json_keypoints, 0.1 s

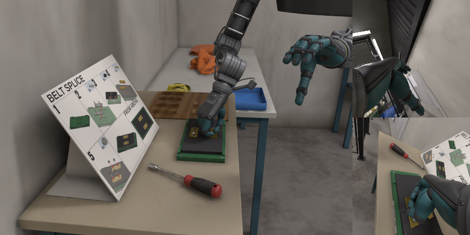R 461 -15 24, -6 -6 -100, 98 17 -7, 0, tips 18 35 106, 19 56 108, 6 45 63, -10 42 56. L 539 324 299, 79 22 -57, -55 -15 -82, 96, tips 15 12 123, 21 -106 124, 4 -106 125, -13 -107 122. Base. Camera 1045 698 479, -49 -78 -39, -84 54 -2
{"right": {"points": [468.7, -7.5, 143.5, 451.1, -16.3, 24.7, 470.7, -12.9, 23.2], "thumb": [17.6, 35.2, 106.3], "index": [18.7, 55.7, 108.0], "middle": [6.2, 44.6, 62.7], "ring": [-9.9, 42.2, 56.2]}, "left": {"points": [443.7, 297.9, 367.8, 506.5, 315.8, 251.6, 570.6, 333.0, 346.7], "thumb": [15.1, 12.0, 123.1], "index": [21.1, -105.7, 124.2], "middle": [4.0, -106.2, 125.3], "ring": [-12.5, -106.9, 121.6]}, "base": [0.0, 0.0, 0.000]}

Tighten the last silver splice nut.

{"right": {"points": [466.9, -7.3, 143.6, 450.6, -10.8, 24.3, 470.2, -16.9, 23.6], "thumb": [18.1, 42.3, 102.7], "index": [20.2, 48.2, 103.7], "middle": [6.2, 44.7, 62.7], "ring": [-9.9, 42.3, 56.1]}, "left": {"points": [443.8, 298.0, 367.9, 506.6, 315.9, 251.7, 570.6, 333.1, 346.9], "thumb": [15.0, 11.9, 123.1], "index": [21.1, -105.6, 124.2]}, "base": [-0.1, -0.1, 0.000]}
